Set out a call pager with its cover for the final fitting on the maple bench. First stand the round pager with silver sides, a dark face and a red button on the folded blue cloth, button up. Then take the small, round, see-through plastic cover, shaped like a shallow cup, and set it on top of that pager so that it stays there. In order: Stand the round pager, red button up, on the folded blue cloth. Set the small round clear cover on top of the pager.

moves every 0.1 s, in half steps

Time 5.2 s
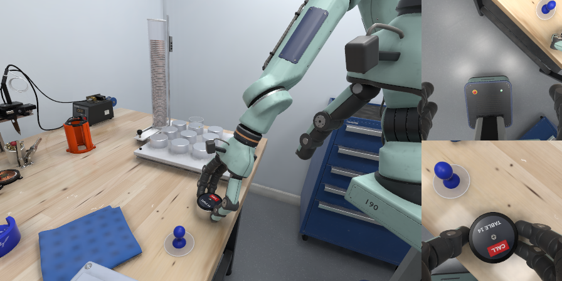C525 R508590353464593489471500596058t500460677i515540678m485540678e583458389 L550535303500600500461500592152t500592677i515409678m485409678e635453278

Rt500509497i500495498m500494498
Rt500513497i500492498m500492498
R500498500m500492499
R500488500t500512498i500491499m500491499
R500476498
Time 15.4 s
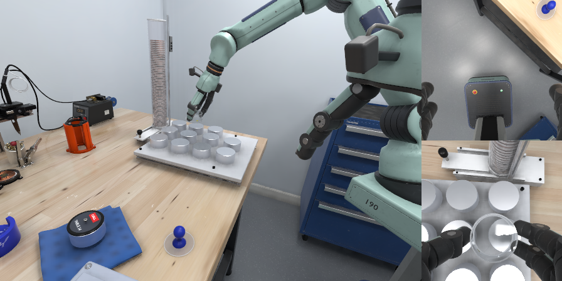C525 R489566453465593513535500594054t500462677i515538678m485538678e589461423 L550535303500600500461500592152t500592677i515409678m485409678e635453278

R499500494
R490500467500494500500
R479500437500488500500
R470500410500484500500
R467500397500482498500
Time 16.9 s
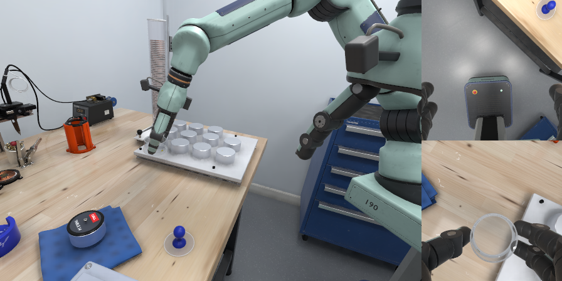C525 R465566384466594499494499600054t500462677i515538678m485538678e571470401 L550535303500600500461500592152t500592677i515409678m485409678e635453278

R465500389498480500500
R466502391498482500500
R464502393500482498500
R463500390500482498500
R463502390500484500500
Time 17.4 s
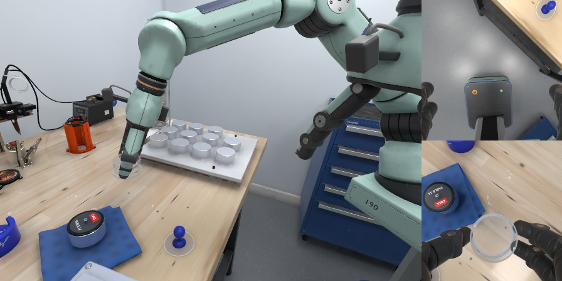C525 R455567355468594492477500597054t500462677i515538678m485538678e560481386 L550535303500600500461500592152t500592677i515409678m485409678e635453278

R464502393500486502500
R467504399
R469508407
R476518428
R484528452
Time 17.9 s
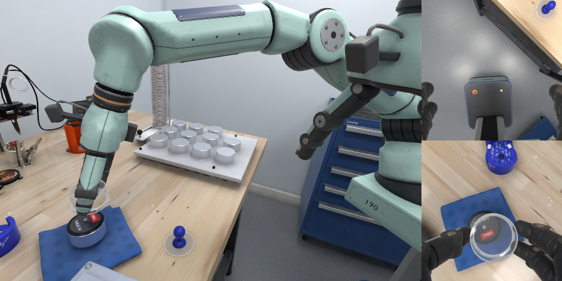C525 R447569330468594491471500596054t500462677i515538678m485538678e552498368 L550535303500600500461500592152t500592677i515409678m485409678e635453278

R490528478
R496522491498498500500
R500512498
hold
hold
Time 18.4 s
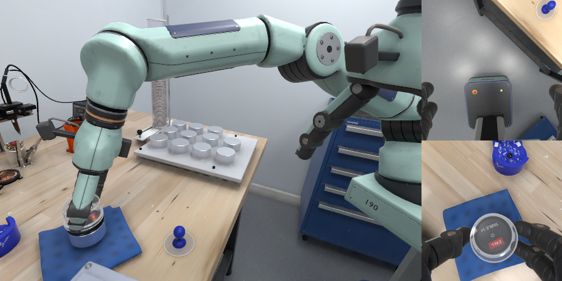C525 R446574327468594490470500596054t500462677i515538678m485538678e551503366 L550535303500600500461500592152t500592677i515409678m485409678e635453278

hold
R500506500
R502512501
R502514501
R500512500
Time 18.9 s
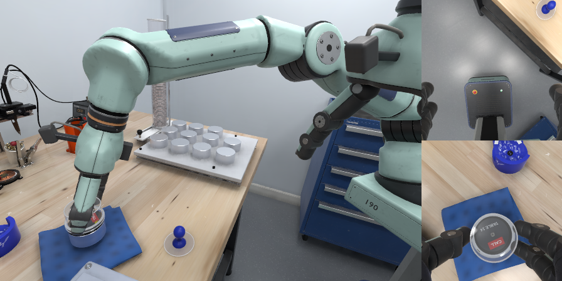C525 R446576327468594490471500596054t500462677i515538678m485538678e551502366 L550535303500600500461500592152t500592677i515409678m485409678e635453278

R500514500
R500514500
hold
hold
R500510500502500500500
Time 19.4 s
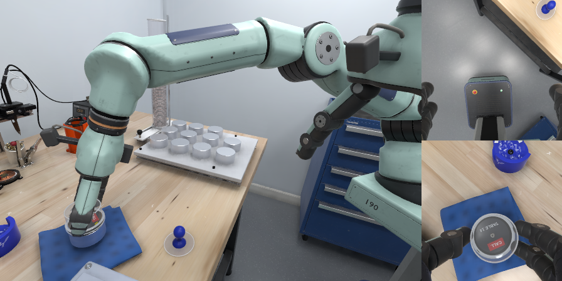C525 R446577327468594489471501596054t500462676i515539678m485538678e550503366 L550535303500600500461500592152t500592677i515409678m485409678e635453278

Ri500489498
R500508500
R500502500
R500494500
R501494498
hold
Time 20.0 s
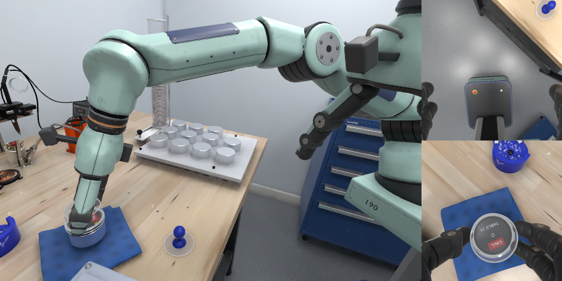C525 R446576327468594490471500596054t500462677i515539678m485538678e551503366 L550535303500600500461500592152t500592677i515409678m485409678e635453278

R502502500
R500506500
R500510500
R500510500
R500508500
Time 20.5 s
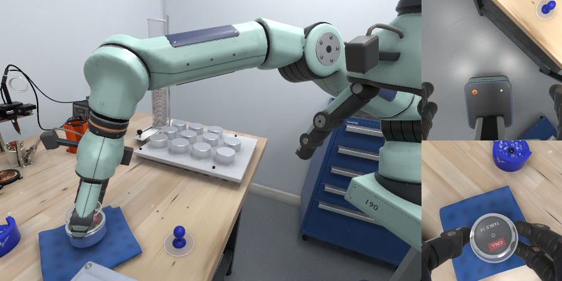C525 R446578327468594490471500596054t500462677i515538678m485538678e551503366 L550535303500600500461500592152t500592677i515409678m485409678e635453278

R500504500
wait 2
R500502500t500506499i500495499m500496500
Rt500501500i500500501m500500501
Rt500499500i500501500m500501500
hold
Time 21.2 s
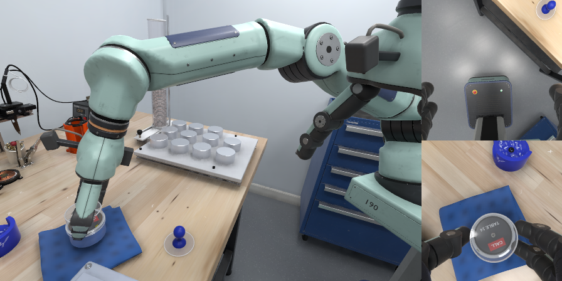C525 R446578327468594491471500596057t500460677i515540679m485539678e551503366 L550535303500600500461500592152t500592677i515409678m485409678e635453278

R500500500t500499500i500501500m500501500
Rt500499500i500501500m500501500
Rt500495500i500505500m500505500
R500496500t500490500i500508500m500508500
R500480500t500488500i500510500m500511500
R500458500
R502432501
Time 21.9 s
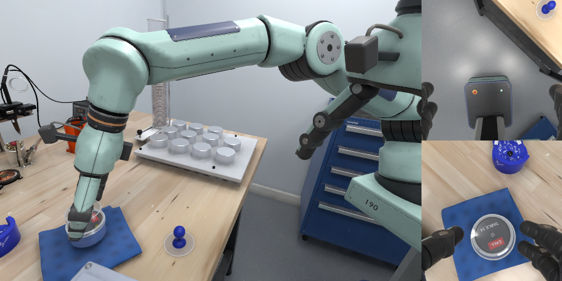C525 R446574327468594490471500596079t500448677i515549679m485550678e551502366 L550535303500600500461500592152t500592677i515409678m485409678e635453278

R509420502
R526422506
R543432514
R554446520e541414542
R558460519e541422544
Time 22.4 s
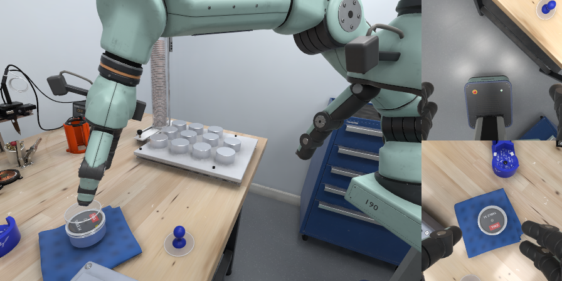C525 R454555329468594490471500596082t500447677i515551678m485551678e558486371 L550535303500600500461500592152t500592677i515409678m485409678e634453278

R551472516
R540480511
R524488507
R511496503
R502500501
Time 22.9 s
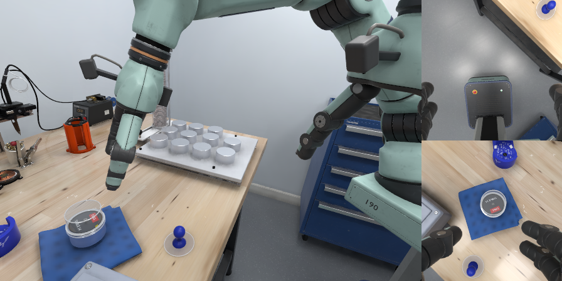C525 R463551332468594490471500596082t500447677i515551678m485551678e565475376 L550535303500600500461500592152t500592677i515409678m485409678e635453278

hold
hold
hold
hold
hold
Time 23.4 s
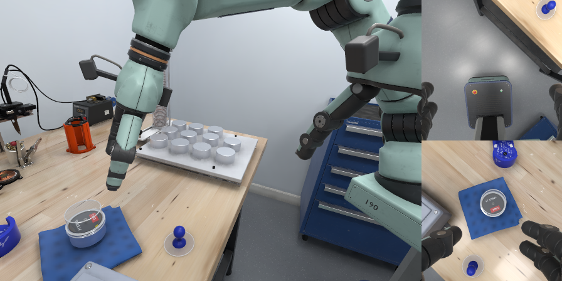C525 R463551332468594490471500596082t500447677i515551678m485551678e565475376 L550535303500600500461500592152t500592677i515409678m485409678e635453278

hold
hold
hold
hold
hold
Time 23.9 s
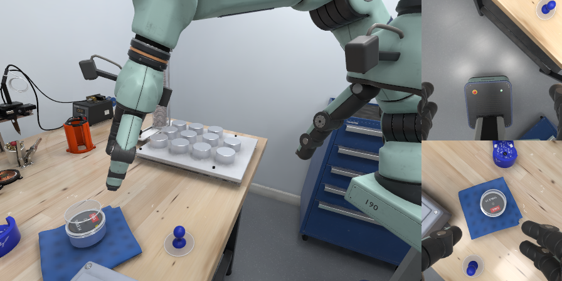C525 R463551332468594490471500596082t500447677i515551678m485551678e565475376 L550535303500600500461500592152t500592677i515409678m485409678e635453278

done
